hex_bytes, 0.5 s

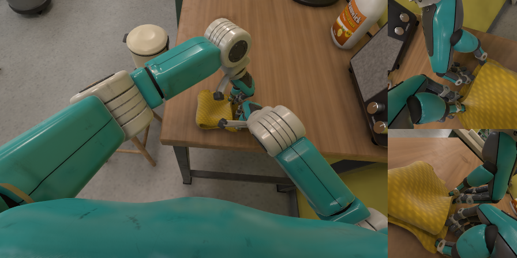R 104 402 204, -20 98 5, 23 0 97, 17, tips 10 18 82, 14 44 83, 2 45 83, -8 44 81, -18 46 72. L 92 384 252, -25 96 9, -96 -26 11, 0, tips 9 -27 83, 15 -34 83, 1 -32 84, -9 -29 81, -17 -30 72. Camera 415, 0 91 42, 100 0 0

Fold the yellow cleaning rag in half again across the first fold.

800800800800800800ADE8008008008008008008008008008008008008008008007DE7DE7E4800800800FB97CC9DE8D38276A78747E86FA83A7FC7348057E57337FF
